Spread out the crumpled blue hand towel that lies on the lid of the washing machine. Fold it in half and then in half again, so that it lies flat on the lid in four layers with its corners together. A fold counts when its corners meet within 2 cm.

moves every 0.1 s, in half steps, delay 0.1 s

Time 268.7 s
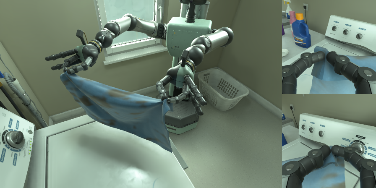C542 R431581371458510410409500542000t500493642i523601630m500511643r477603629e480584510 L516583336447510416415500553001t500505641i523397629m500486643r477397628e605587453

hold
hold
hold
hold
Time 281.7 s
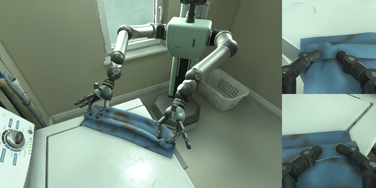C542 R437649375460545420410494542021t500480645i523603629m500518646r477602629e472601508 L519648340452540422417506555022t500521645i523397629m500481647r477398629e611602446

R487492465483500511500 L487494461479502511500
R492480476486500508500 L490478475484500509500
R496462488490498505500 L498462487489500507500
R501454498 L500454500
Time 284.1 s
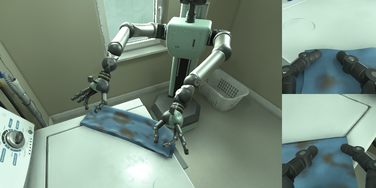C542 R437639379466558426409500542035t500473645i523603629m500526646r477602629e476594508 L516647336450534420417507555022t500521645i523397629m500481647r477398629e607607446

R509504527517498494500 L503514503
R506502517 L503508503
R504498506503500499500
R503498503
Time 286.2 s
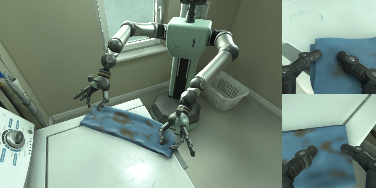C542 R438640383469565431409500541036t500472645i523603629m500526646r477602629e477593507 L524650336450534420417507555023t500522645i523397629m500481647r477398629e615605444

Lt500499500
Lt500499500
hold
hold
L502488501t500499500
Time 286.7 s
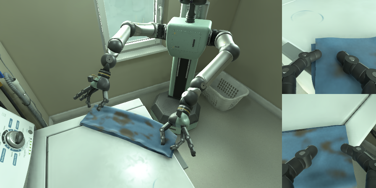C542 R438640383469565431409500541036t500472645i523603629m500526646r477602629e477593507 L524650336450534420417507555023t500521645i523397629m500481647r477398629e615605444

L501478498503500503500
L495478492508500507500t500499500
L488488487511500510500
L489504490510500508500
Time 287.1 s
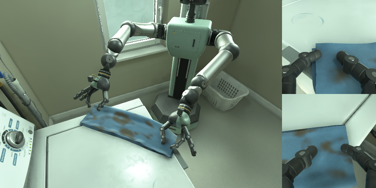C542 R438640383469565431409500541036t500472645i523603629m500526646r477602629e477593507 L522647335449535422417502555022t500520645i523397629m500481647r477398629e612606444

L496514494507500505500
L500514500
L504508501
L503506503
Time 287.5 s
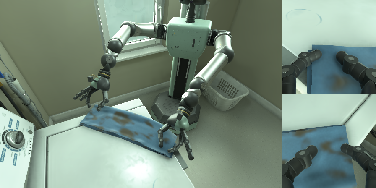C542 R438641383469565431409500541036t500472645i523603629m500526646r477602629e477593507 L521650333448537423417497555022t500520645i523397629m500481647r477398629e610609445

L503506503
Lt500501500
hold
Lm500500499
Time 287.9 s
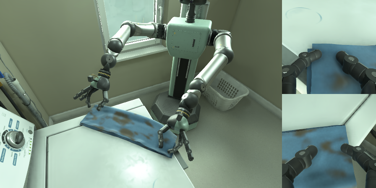C542 R438640383469565431409500541036t500472645i523603629m500526646r477602629e477593507 L521650333448537423417497555022t500520645i523397629m500481647r477398629e610610445

hold
Lt500492500i500499499m500509500r500499499
Lt500476492m500517494
Lt500476491
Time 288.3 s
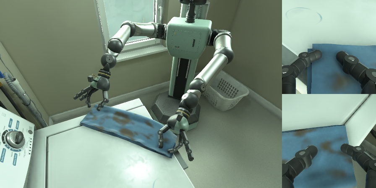C542 R438640383469565431409500541036t500472645i523603629m500526646r477602629e477593507 L521650333448537423417497555016t500518645i523397629m500484647r477397629e610610445

Lt500479491m500516493
Lm500516492
Lm500516492
hold
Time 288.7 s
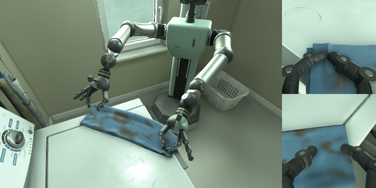C542 R438640383469565431409500541036t500472645i523603629m500526646r477602629e477593507 L521651333448537423417497555000t500507642i523396628m500489644r477397628e610610445

hold
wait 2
L508492503
L509486503
L515484501
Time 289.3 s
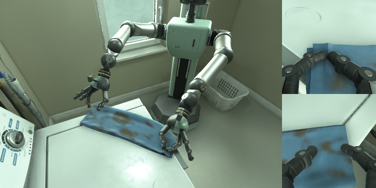C542 R438641383469565431409500541036t500472645i523603629m500526646r477602629e477593507 L521650333448537423417497555000t500507642i523396628m500489644r477397628e611609444

L520486499
L522490499
L519496501
L515502501
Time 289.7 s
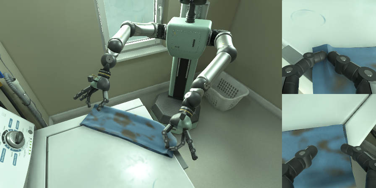C542 R438640383469565431409500541036t500472645i523603629m500526646r477602629e477593507 L525648332448537423417497555000t500507642i523396628m500489644r477397628e614607444

L508506501
hold
hold
hold
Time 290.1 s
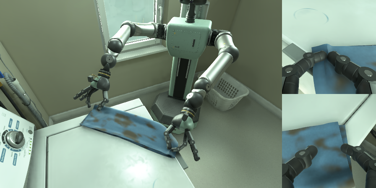C542 R438640383469565431409500541036t500472645i523603629m500526646r477602629e477593507 L526649332448537423417497555000t500507642i523396628m500489644r477397628e615607443

hold
hold
L503498503
hold
hold
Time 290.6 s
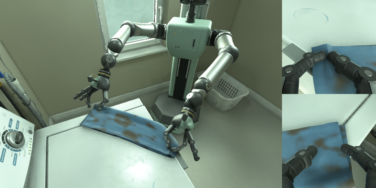C542 R438640383469565431409500541036t500472645i523603629m500526646r477602629e477593507 L526649332448537423417497555000t500507642i523396628m500489644r477397628e615607443

hold
hold
hold
hold
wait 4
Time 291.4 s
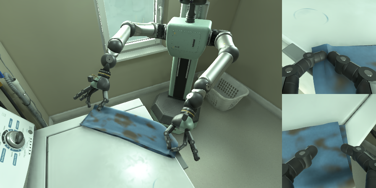C542 R438640383469565431409500541036t500472645i523603629m500526646r477602629e477593507 L526649332448537423417497555000t500507642i523396628m500489644r477397628e615607443

hold
hold
hold
hold
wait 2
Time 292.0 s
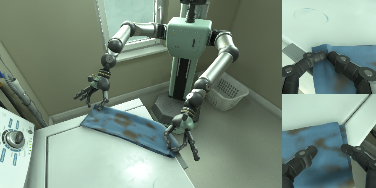C542 R438640383469565431409500541036t500472645i523603629m500526646r477602629e477593507 L526649332448537423417497555000t500507642i523396628m500489644r477397628e615607443

hold
hold
hold
hold
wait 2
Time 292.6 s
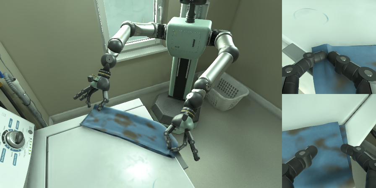C542 R438640383469565431409500541036t500472645i523603629m500526646r477602629e477593507 L526649332448537423417497555000t500507642i523396628m500489644r477397628e615607443

hold
hold
hold
hold
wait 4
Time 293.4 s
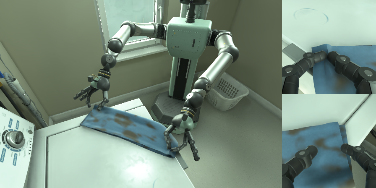C542 R438640383469565431409500541036t500472645i523603629m500526646r477602629e477593507 L526649332448537423417497555000t500507642i523396628m500489644r477397628e615607443

hold
hold
hold
hold
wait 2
